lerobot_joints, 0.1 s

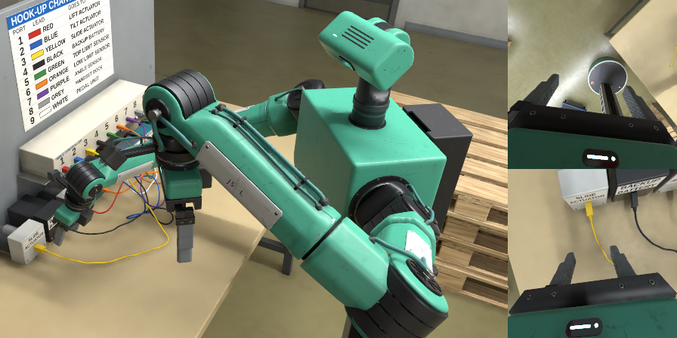R joints 53 32 -54 85 38 -92 74, 712 -263 929, 30 -19 -94, -59 -81 -2, 60. L joints 131 52 -94 95 119 -115 49, 505 319 1403, 0 0 -100, 0 -100 0, 110. Torso joints 718. Base. Camera 606 988 1968, -25 -79 -56, -97 25 8
{"right_j1.pos": 53.0, "right_j2.pos": 32.0, "right_j3.pos": -54.4, "right_j4.pos": 84.8, "right_j5.pos": 38.0, "right_j6.pos": -92.4, "right_j7.pos": 74.4, "right_grip.pos": 54, "left_j1.pos": 130.7, "left_j2.pos": 52.4, "left_j3.pos": -93.7, "left_j4.pos": 95.1, "left_j5.pos": 119.0, "left_j6.pos": -115.4, "left_j7.pos": 48.6, "left_grip.pos": 100, "t1.pos": 717.5, "forward.pos": 0.0, "left.pos": 0.0, "turn_left.pos": 0.0}

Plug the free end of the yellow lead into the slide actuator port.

{"right_j1.pos": 52.6, "right_j2.pos": 32.3, "right_j3.pos": -53.8, "right_j4.pos": 92.1, "right_j5.pos": 38.5, "right_j6.pos": -98.2, "right_j7.pos": 78.4, "right_grip.pos": 54, "left_j1.pos": 130.7, "left_j2.pos": 52.4, "left_j3.pos": -93.7, "left_j4.pos": 95.1, "left_j5.pos": 119.0, "left_j6.pos": -115.3, "left_j7.pos": 48.6, "left_grip.pos": 100, "t1.pos": 717.5, "forward.pos": 0.0, "left.pos": 0.0, "turn_left.pos": 0.0}
